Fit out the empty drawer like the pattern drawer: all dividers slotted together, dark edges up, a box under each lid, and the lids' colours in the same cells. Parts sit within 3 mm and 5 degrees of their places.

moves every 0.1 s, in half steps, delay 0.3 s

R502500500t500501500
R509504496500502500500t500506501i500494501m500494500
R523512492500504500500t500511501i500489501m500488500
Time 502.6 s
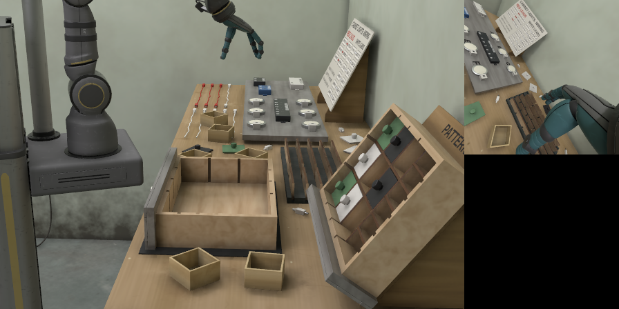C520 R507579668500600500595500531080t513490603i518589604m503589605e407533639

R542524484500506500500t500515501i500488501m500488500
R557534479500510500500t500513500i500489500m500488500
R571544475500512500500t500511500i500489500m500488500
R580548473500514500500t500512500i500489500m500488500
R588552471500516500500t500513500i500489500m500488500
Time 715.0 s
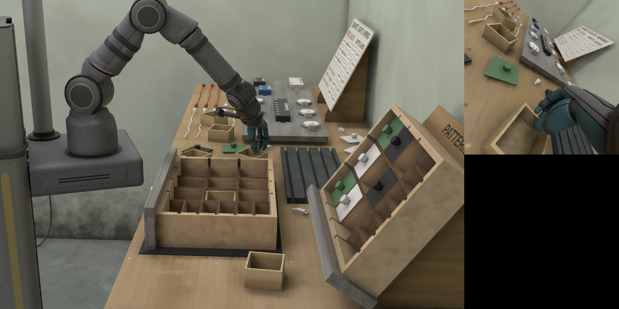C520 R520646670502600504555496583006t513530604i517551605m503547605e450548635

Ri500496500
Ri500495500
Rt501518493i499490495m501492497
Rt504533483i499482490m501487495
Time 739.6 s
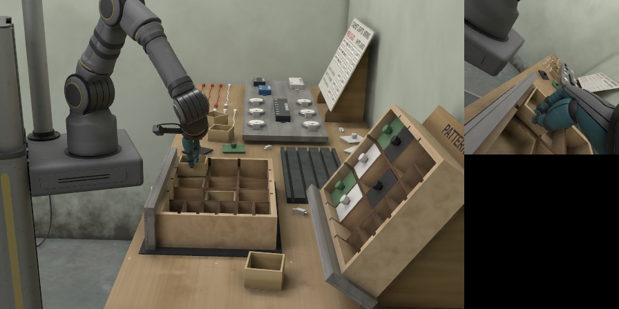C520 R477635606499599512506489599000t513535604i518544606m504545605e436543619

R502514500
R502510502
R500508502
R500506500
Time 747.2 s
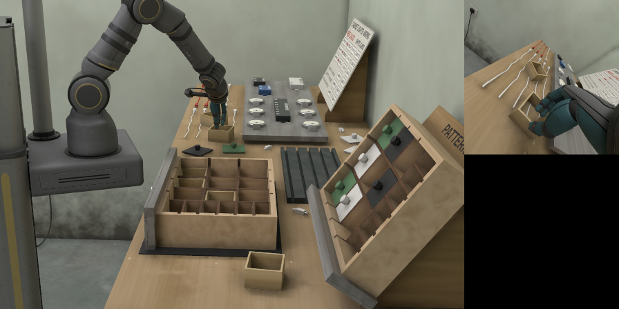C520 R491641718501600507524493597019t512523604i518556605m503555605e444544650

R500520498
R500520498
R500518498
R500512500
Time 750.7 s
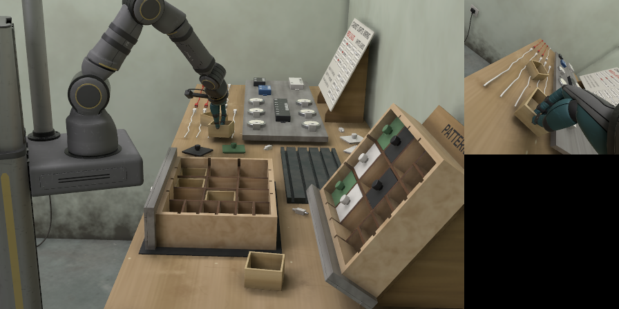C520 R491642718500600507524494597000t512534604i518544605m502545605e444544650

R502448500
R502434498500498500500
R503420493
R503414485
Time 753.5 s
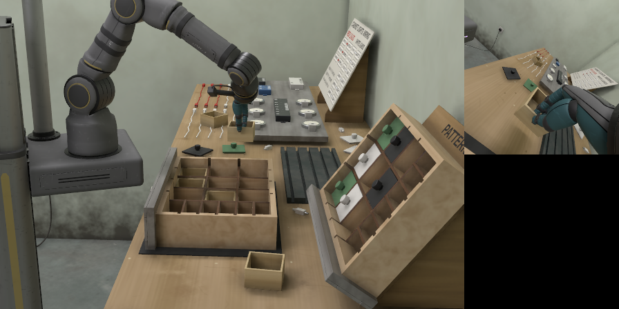C520 R507621638497600509510491599000t512535604i518544605m502545605e441542630

R521500405500496500500
R521502406500494500500
R518504411
R516508422500496500500
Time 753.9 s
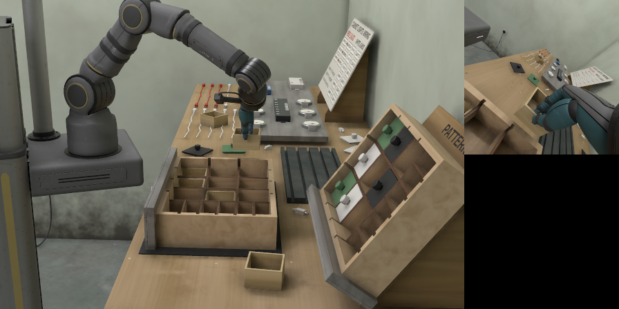C520 R510622622496599509508491599000t512534604i518544605m503545605e447548624

R510516443
R508522466
R503520485
hold
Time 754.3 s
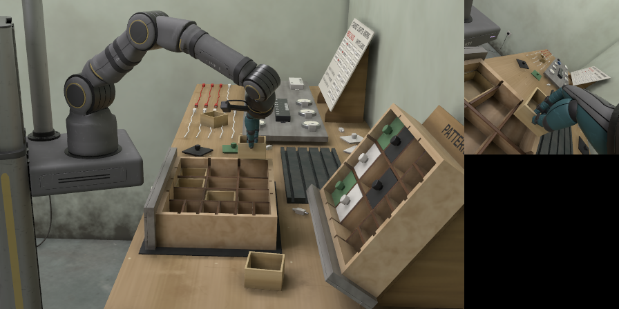C520 R513622607496599510505491599000t512535604i518544605m503545605e453556616

hold
hold
hold
hold
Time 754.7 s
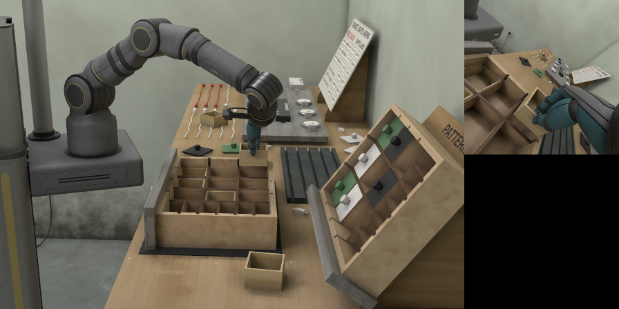C520 R514626604496599509505491599000t512535604i518544605m503545605e455560614

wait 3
R500498502
hold
hold
R500502502500500502500
R502506500
R502508500503500504500
R502506500
R502506500
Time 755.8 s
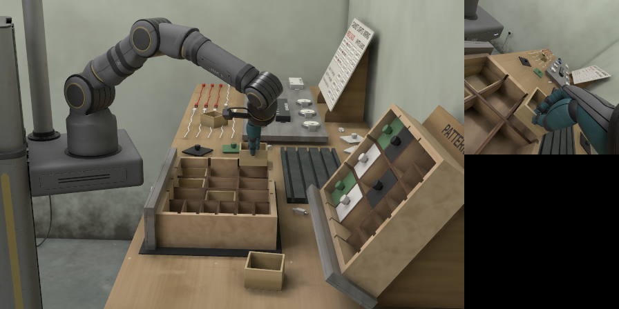C520 R514626604495599509505491599000t512535604i518544605m503545605e455560614

R500508500
R500510502
R500512502
R502512502
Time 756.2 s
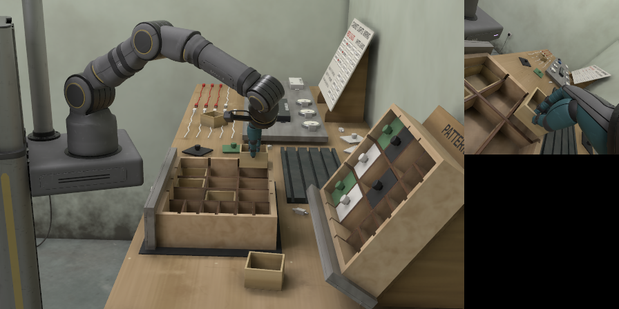C520 R514627604494599511505490599000t512535604i518544605m503545605e455561613

R502514502
R502514502
R502512502
R502510502
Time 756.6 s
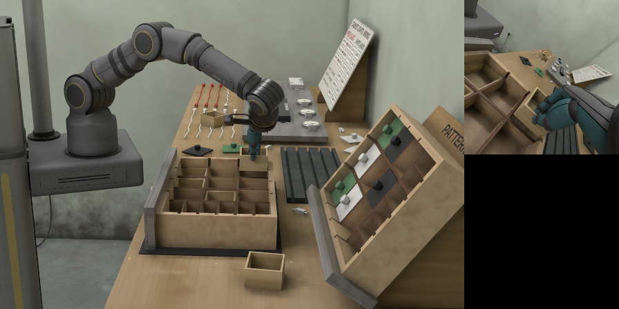C520 R514629604494599511505490599000t512535604i518544605m503545605e456562613

R500510502
R500510502
R500510500
R500508500t506537475m501485490
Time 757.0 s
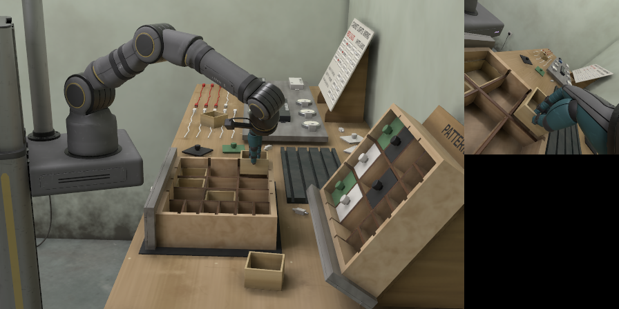C520 R514631604494599511505490599000t512535604i518544605m503545605e456563613

R500508500
R500508500
hold
hold
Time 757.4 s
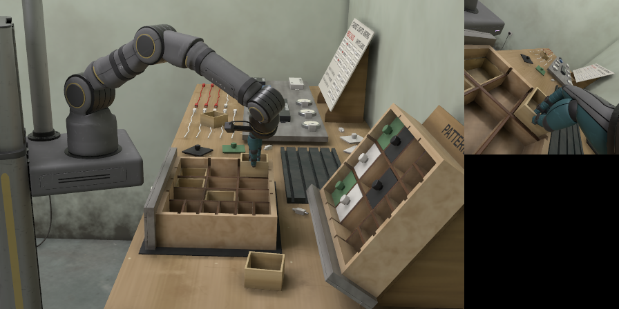C520 R514633604494599511505490599000t512534604i518544605m504545605e457563612

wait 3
R500502500
R500506502
R500510502
R500514502
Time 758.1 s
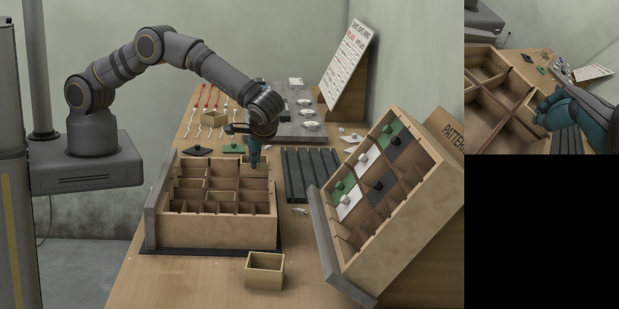C520 R514634604494599511505490599000t512534604i518544605m504545605e457564612

R502514500
R500514500
R500514500
R500512500
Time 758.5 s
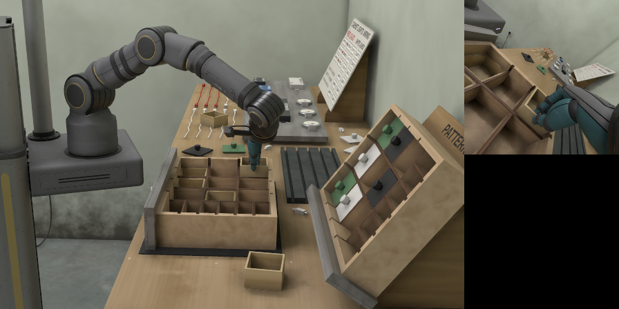C520 R514636604494599511505490599000t512534604i518544605m504545605e457564612

R500508500
R502506500
hold
hold
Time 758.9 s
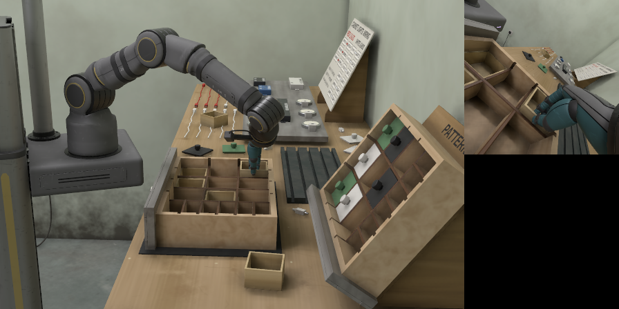C520 R514638604494599511505490599000t512534604i518544605m504545605e458565612

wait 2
Rt503523489i498484492m500491495
Rt500502499i500498499m500499499
Rt500499500i500501500m500501500
Rt500499500i499502500m500501500
Rt500499500i499502500m500502500
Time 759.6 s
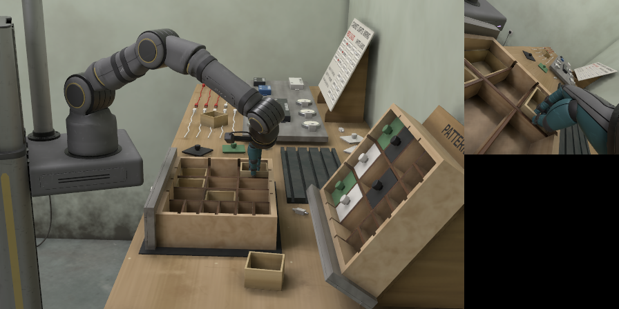C520 R515639604494599511505490599000t513534604i518544605m503545605e458566612

Rt500498500i499502500m501502500
Rt500492500i500508500m501508500
Rt500491500i500508500m500509500
Rt500493500m500506500
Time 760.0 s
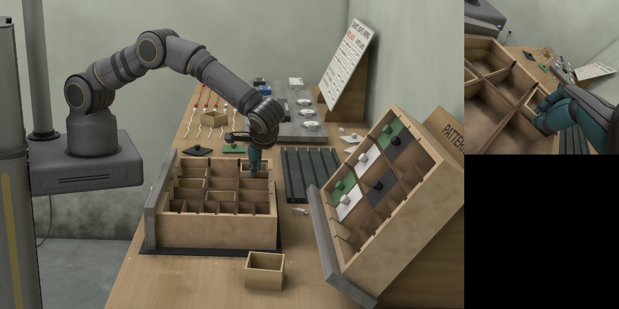C520 R515639604494599511505490599003t513532604i518547606m503547605e458566612

Rt500497500
hold
hold
hold
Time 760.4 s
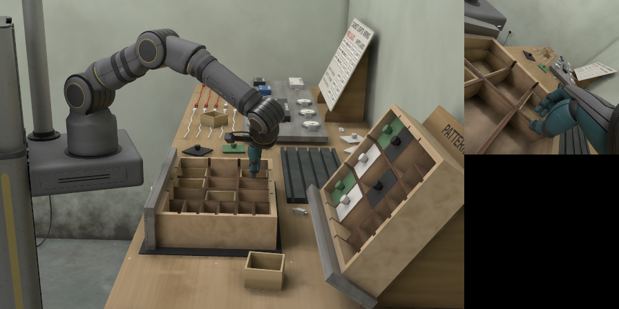C520 R515639604494599511505490599018t512524605i518554606m504555605e458566612

hold
R500496500
R500490502
R498482502
R498474502
R498476500
R500484500
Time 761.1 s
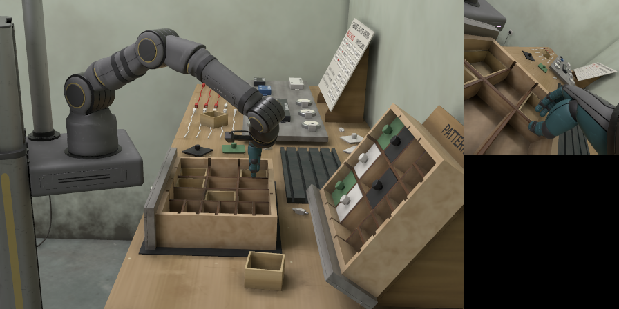C520 R515638604494599511505490599020t513523605i518555606m504555605e458566612

hold
hold
hold
R500484502500496498500
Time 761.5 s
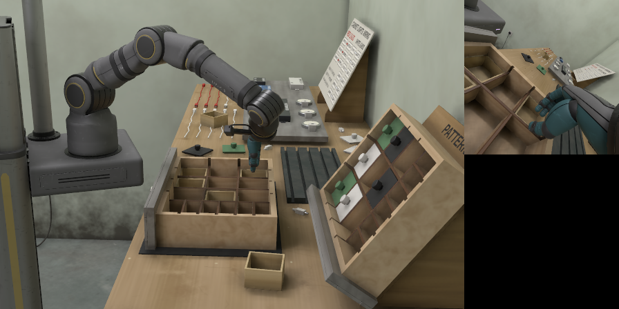C520 R514635604494599511505490599020t513523605i518555606m504555605e457564612

R500470510500492498500
R496464533501486496500e494474523
R491472561501484496500
R485484584501484496500
R484494601501484496500
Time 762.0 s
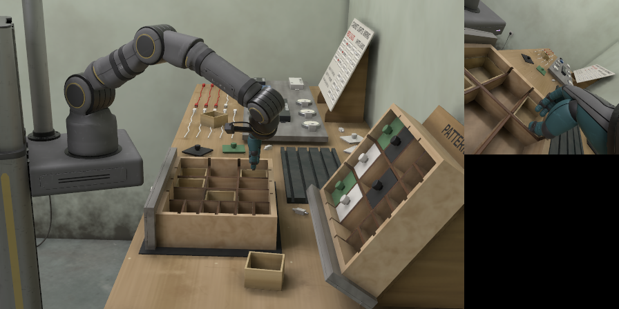C520 R514632605495599510503490599020t513523605i518555606m504555605e457563613

R483500607501484496500
R484504609501484496500
R484504609501484496500
R484504609501484496500
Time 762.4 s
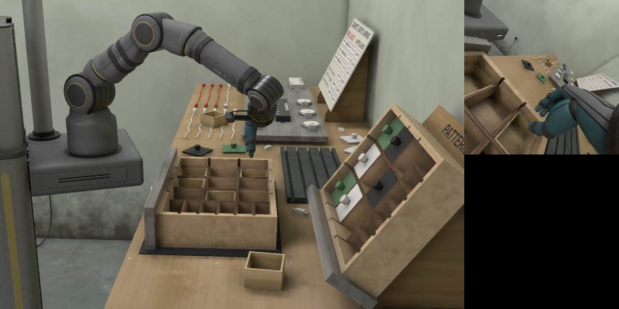C520 R512629617497599510493489599020t513523605i518555606m504555605e454556619

R484504609501482496500
R484504609503484495500
R484504609503484495500
R484504609503484495500
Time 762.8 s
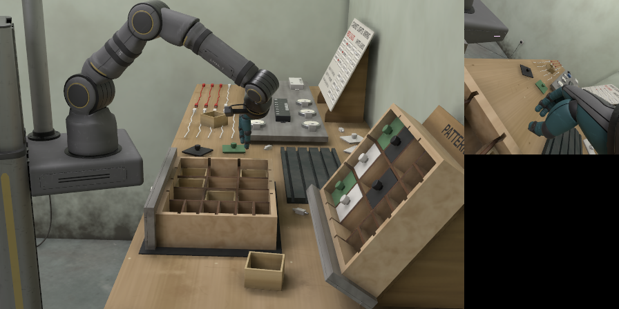C520 R510630636498599511484489598020t513523605i518555606m504555605e452550626

R484504609501484496500
R483504607501484496500
R484502609501484496500
R484502609501484496500
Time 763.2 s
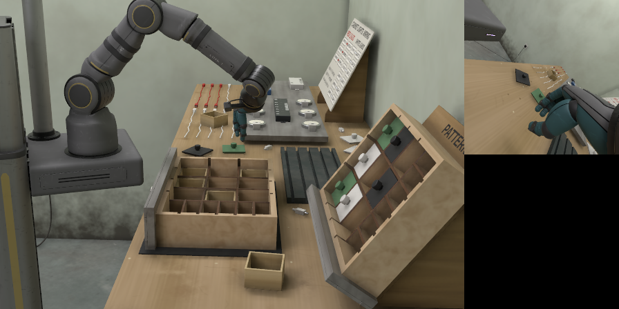C520 R507631655500599512474489596020t513523605i518555606m504555605e450548632

R484502609501484496500
R484504609501484496500
R484504609503484493500
R484504611503484493500
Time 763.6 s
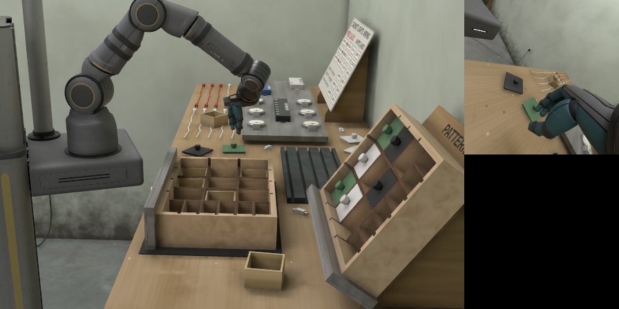C520 R504631673501599512464489593020t513523605i518555606m504555605e450547637

R484502609503484495500
R484504609501484496500e513516546
R484504609501484496500
R484504609501484494500
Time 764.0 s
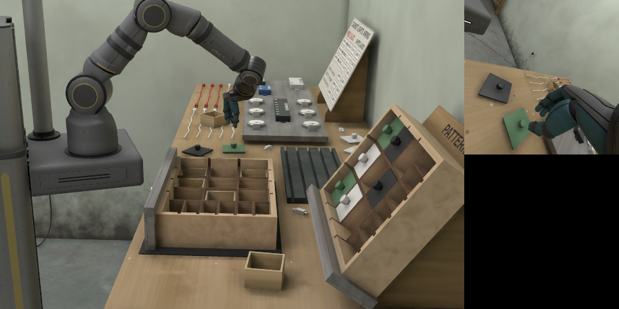C520 R501632693503599513455490589020t513523605i518555606m504555605e451548643

R483502607503484495500
R484502609503486495500
R484504609503486495500
R484504609503484493500
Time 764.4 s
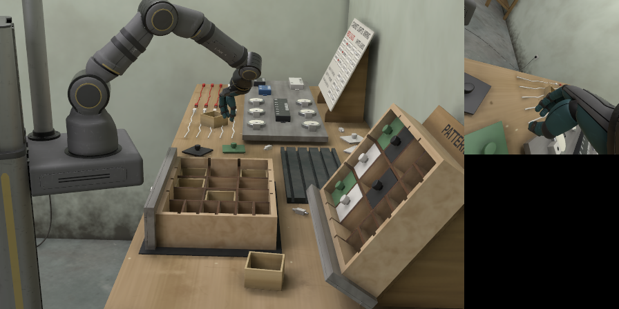C520 R499633711504599514446491584020t513523605i518555606m504555605e454551651

R482504609503484493500
R484504609501484494500
R484504609501484496500
R485504607501484496500
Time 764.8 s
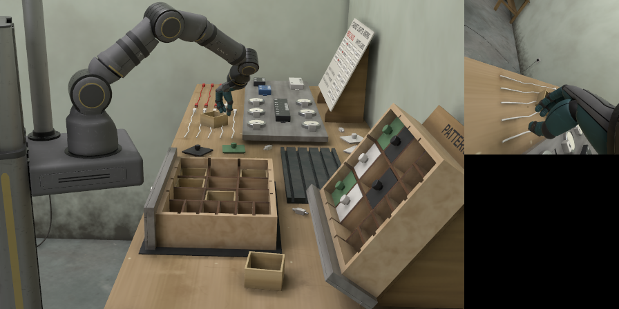C520 R496634730506599516439491578020t513523605i518555606m504555605e456557660

R488508598503486495500
R490516587503488495500
R493526560
R496534533502496498500
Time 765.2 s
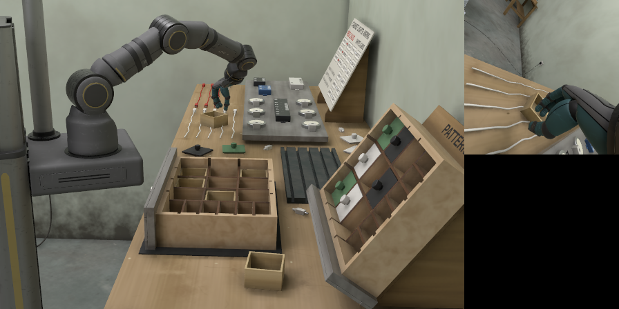C520 R493634749507598516431493572020t513523605i518555606m504555605e458567671

R498530513
R500522502
hold
R500506498
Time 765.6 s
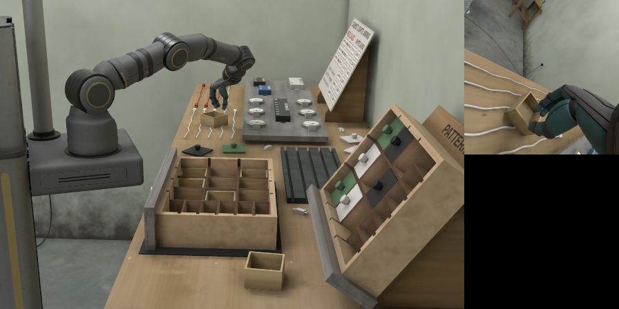C520 R492638762507598517427494568020t513523605i518555606m504555605e458579681

hold
hold
R502498498
hold
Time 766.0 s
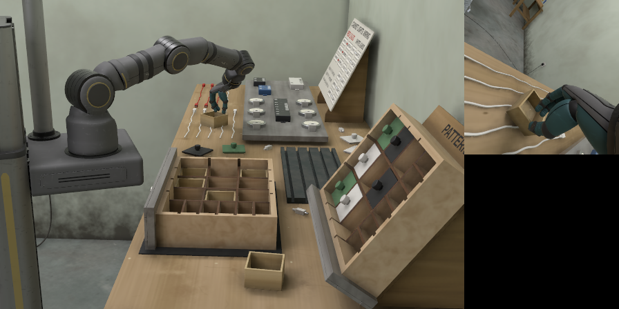C520 R492641762508598518427494568020t513523605i518555606m504555605e458581681

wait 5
R501498496
hold
hold
R500498498
hold
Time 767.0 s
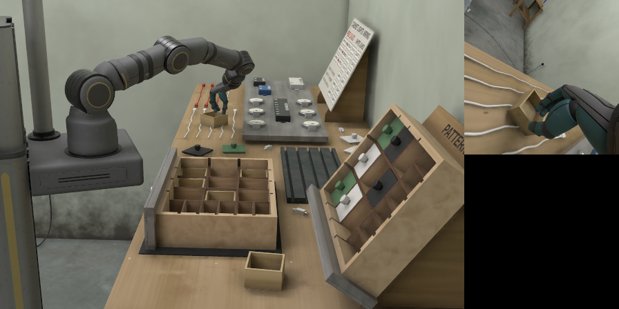C520 R492642762508598518427494568020t513523605i518555606m504555605e458581681

hold
R500504498
R500512500
R502518500
R502518500
R502518498
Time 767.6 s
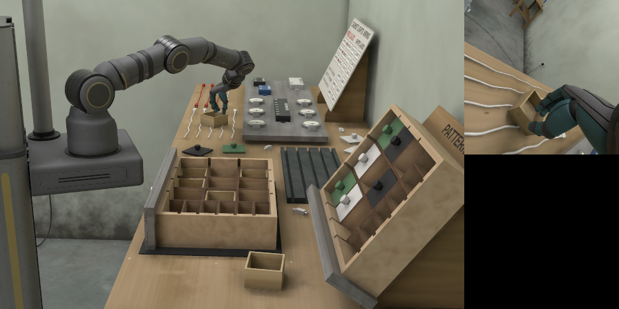C520 R492642762508598518427494568020t513523605i518555606m504555605e458581681

R500518498
hold
hold
hold
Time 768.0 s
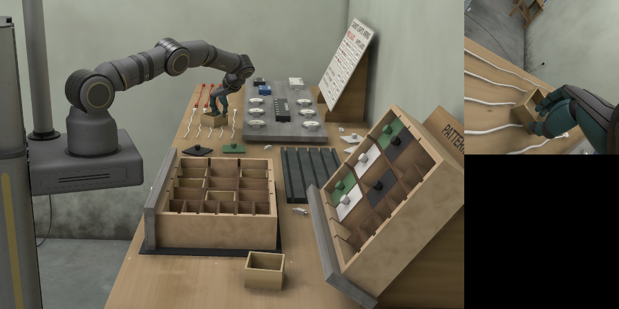C520 R492645762508598518427494568020t513523605i518555606m504555605e459583681

hold
Rt500506500i500494500m500495500
hold
Rt500506500i500494500
Rt500505500i500493500m499495500
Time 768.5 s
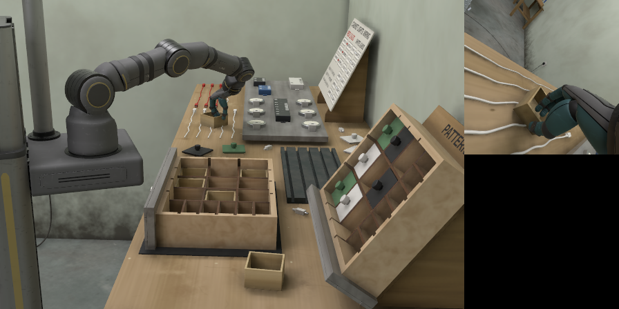C520 R492647762508598518427494568019t513523605i518555606m504555605e459583681

Rt500505500i500494500m499495500
Rt500505500i500493499m500495500
Rt500505500m500495500
Rt500502499i500497499m500499500
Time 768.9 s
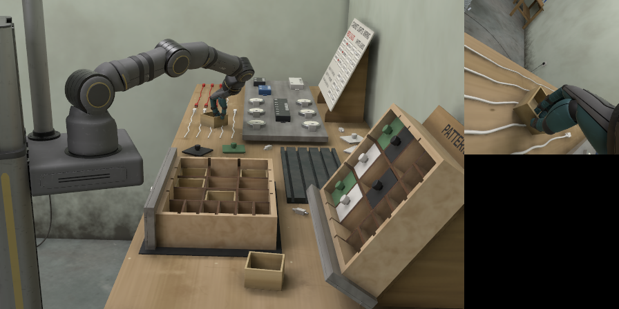C520 R492647762508598518427494568005t513530605i518547606m503549605e459583681

Rt502517493i499488495m500496498
R502500498t504531482i498478488m501491494
Rt507540473i497472483m501487492
Rt506538474m501487492
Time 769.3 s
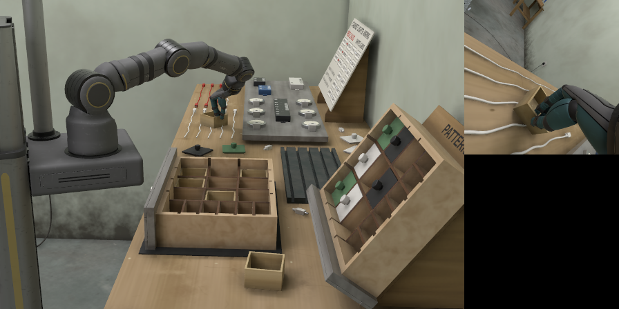C520 R492647762508598518427494568001t513531605i518545606m503545606e459583681

Ri497471483
Ri497471482m500486492
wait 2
R500492498
R500486498
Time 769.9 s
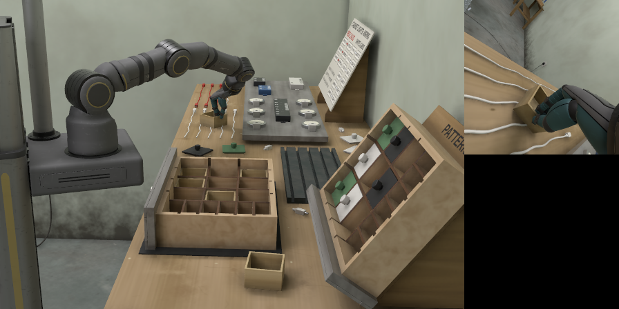C520 R492647762508598518427493568000t512534604i518544606m504545605e459584681

R500476498
R502472498
R502476498
hold
hold
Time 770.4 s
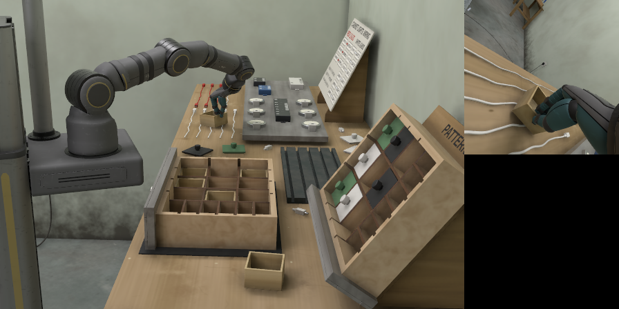C520 R492645762508598518427494568000t512534604i518544606m504545605e459582681

hold
R500484498
R500466498
R500444498502504500500
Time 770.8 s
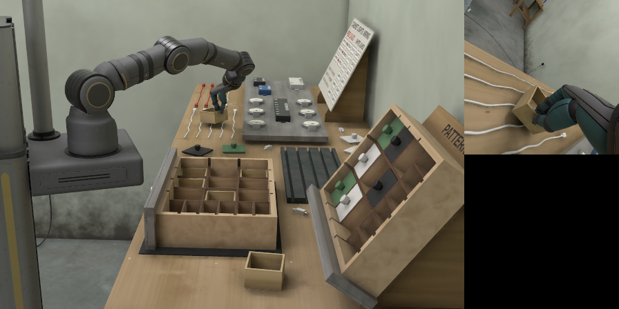C520 R492642762508598518427494568000t512534604i518544606m504545605e458581681

R500430498502506500500
R500416492500508500500
R501412482500508502500
R502430455500512502500t508537475
